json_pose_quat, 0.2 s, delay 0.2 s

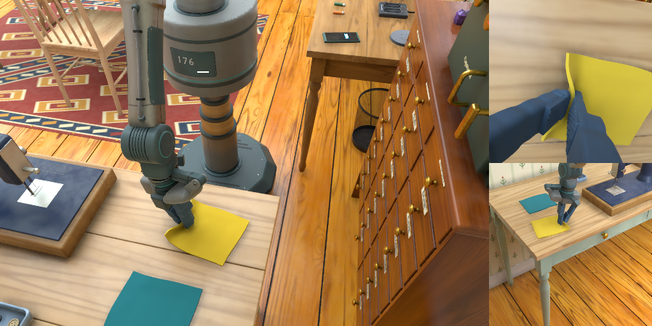R 670 146 775, 3 15 -99, 22 96 15, 3. Camera 1057 396 1476, -63 -17 -76, -23 97 -2
{"arm": {"position": [0.670, 0.146, 0.775], "rotation": [0.004, 0.110, 0.991, 0.077], "gripper": 0.003}}

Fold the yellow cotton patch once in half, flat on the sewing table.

{"arm": {"position": [0.670, 0.148, 0.778], "rotation": [0.004, 0.111, 0.992, 0.068], "gripper": 0.000}}
